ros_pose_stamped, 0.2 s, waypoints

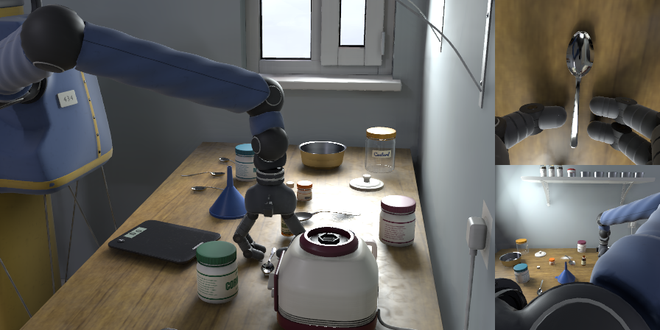R 840 -353 3, -1 0 -100, -99 -15 1, 24, tips 0 -24 158, 15 23 160, -15 22 160. Base. Camera 1187 -1564 618, -30 91 -30, 95 31 -2
pose: {position: {x: 0.8396, y: -0.3532, z: 0.0032}, orientation: {x: 0.759, y: -0.651, z: -0.002, w: 0.002}}
gripper: {position: 0.0237}
thumb: {thumb_x: 0.0000, thumb_y: -0.0236, thumb_z: 0.1581}
index: {index_x: 0.0152, index_y: 0.0227, index_z: 0.1596}
middle: {middle_x: -0.0152, middle_y: 0.0225, middle_z: 0.1597}
base: {forward: 0.0000, left: 0.0000, turn_left: 0.000}

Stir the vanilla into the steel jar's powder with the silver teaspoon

pose: {position: {x: 0.8395, y: -0.3534, z: 0.0012}, orientation: {x: 0.759, y: -0.651, z: -0.003, w: 0.002}}
gripper: {position: 0.0235}
thumb: {thumb_x: 0.0000, thumb_y: -0.0242, thumb_z: 0.1580}
index: {index_x: 0.0152, index_y: 0.0229, index_z: 0.1596}
middle: {middle_x: -0.0152, middle_y: 0.0227, middle_z: 0.1597}
